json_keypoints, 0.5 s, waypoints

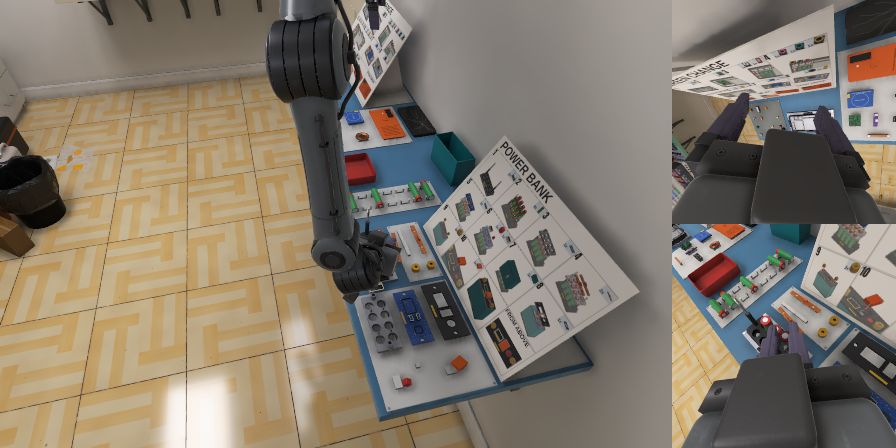R 140 -442 925, 50 68 -53, 81 -59 0, 17. L 324 329 1114, 20 30 -93, -41 -84 -35, 94. Base. Camera -84 -1002 1622, 14 67 -73, 98 -20 0
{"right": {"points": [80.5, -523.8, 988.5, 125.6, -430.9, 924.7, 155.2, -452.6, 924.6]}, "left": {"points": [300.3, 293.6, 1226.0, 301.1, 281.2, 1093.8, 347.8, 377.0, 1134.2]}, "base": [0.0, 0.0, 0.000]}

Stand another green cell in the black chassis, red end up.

{"right": {"points": [81.7, -525.7, 977.8, 134.8, -436.0, 917.5, 151.0, -447.9, 917.5]}, "left": {"points": [300.4, 293.7, 1226.1, 301.2, 281.3, 1093.8, 347.9, 377.1, 1134.2]}}
